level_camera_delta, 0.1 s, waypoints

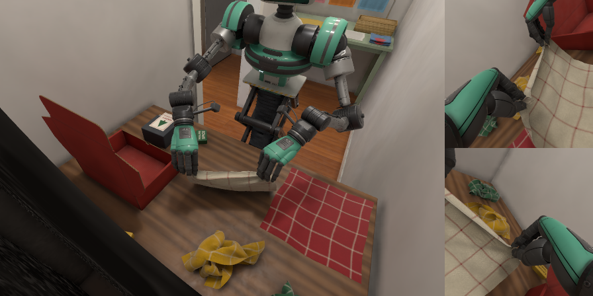R -72 528 435, 4 95 -31, 15 -31 -94, 0, tips 14 41 124, 22 53 126, 4 52 126, -13 47 122, -28 49 109. L 141 527 430, -26 95 -19, 78 32 54, 0, tips 14 -39 125, 22 -51 126, 4 -51 127, -12 -47 122, -28 -49 109. Base. Camera 694, 3 70 71, 100 -4 0

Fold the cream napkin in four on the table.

R487507475492510500500t502510496i499492497m500497499r500501500l500501500 L491507476495495505501t502486496i498509497m500504498r500500500 B500499500
